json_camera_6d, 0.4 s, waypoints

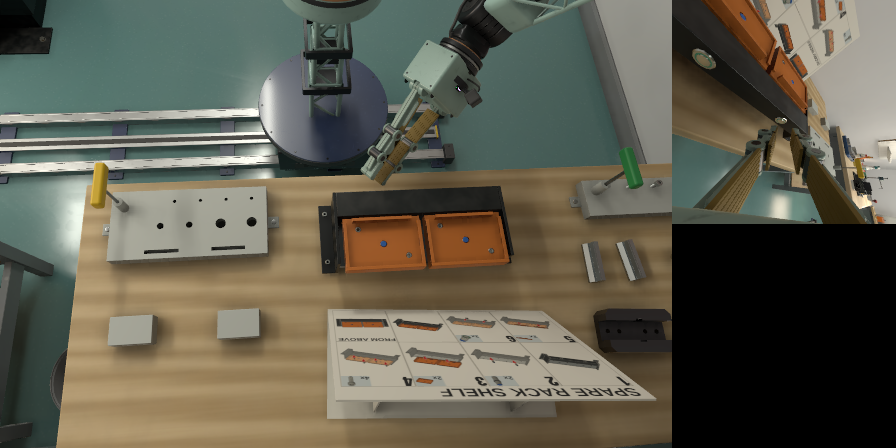R 84 -108 886, -57 79 22, -60 -21 -77, 27. Base. Camera 871, 6 -32 -94
{"arm": {"position": [0.084, -0.108, 0.886], "rotation": [0.567, 0.572, -0.592, -0.596, -0.211, -0.775], "gripper": 0.027}, "base": [0.000, 0.000, 0.000]}

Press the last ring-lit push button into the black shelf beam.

{"arm": {"position": [0.086, -0.134, 0.836], "rotation": [0.560, 0.576, -0.595, -0.597, -0.217, -0.772], "gripper": 0.079}, "base": [0.000, 0.000, 0.000]}
